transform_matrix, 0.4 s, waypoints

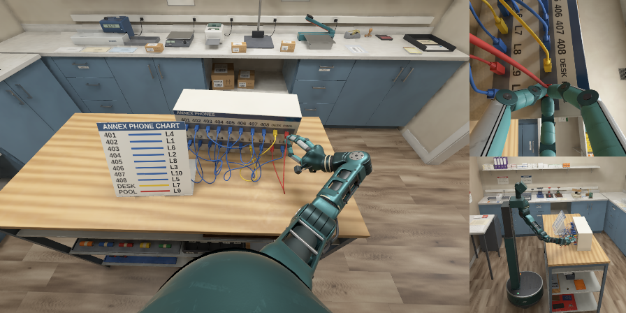R 619 -217 153, 82 58 0, 32 -45 84, 7, tips 0 -10 153, 7 4 151, -15 8 153. Base. Head 0 50. Camera 106 0 661, 64 0 -77, 0 -100 0
matrix: -0.485 0.317 0.815 0.619 0.682 -0.447 0.579 -0.217 0.548 0.837 0.000 0.153; gripper: 0.007; thumb: 0.000 -0.010 0.153; index: 0.007 0.004 0.151; middle: -0.015 0.008 0.153
base: 0.000 0.000 0.000
head: -0.001 0.872

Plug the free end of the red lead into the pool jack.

matrix: -0.482 0.320 0.815 0.630 0.682 -0.447 0.579 -0.216 0.550 0.835 -0.003 0.154; gripper: 0.003; thumb: 0.000 0.002 0.147; index: -0.010 -0.006 0.139; middle: -0.014 0.009 0.153
base: 0.000 0.000 0.001
